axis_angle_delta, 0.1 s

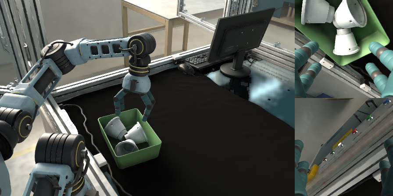R 345 50 120, 0 0 -100, 0 100 0, 112, tips 19 -66 131, 19 66 131, -19 66 131, -19 -66 131. L 371 428 162, -10 -17 -98, 99 -6 -9, 70, tips 19 43 131, 19 -43 131, -19 -44 131, -19 43 131. Camera 559 -249 673, -17 82 -55, 98 20 0

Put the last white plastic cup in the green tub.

right position: 0.0 0.0 0.0; rotation: 0.86 -0.50 -0.02 0.1
left position: 0.1 0.6 3.6; rotation: 0.98 -0.01 -0.19 0.1; gripper: 7.1; thumb: 0.0 0.0 0.0; index: 0.0 0.0 0.0; middle: 0.0 0.1 0.0; ring: 0.0 0.0 0.0
